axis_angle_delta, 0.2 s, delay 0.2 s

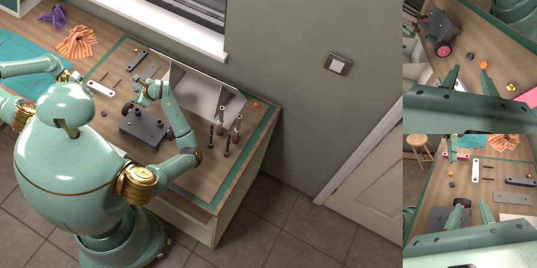R 455 81 955, -4 72 -70, 95 25 21, 38. L 366 294 892, 4 -70 -72, -46 63 -63, 48. Base. Camera -167 -631 2248, 41 25 -88, 52 -85 0

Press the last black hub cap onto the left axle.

right position: 0.0 0.0 0.0
left position: 0.2 -3.9 0.0; rotation: -0.03 0.70 0.72 36.7
base: 0.0 0.0 0.0
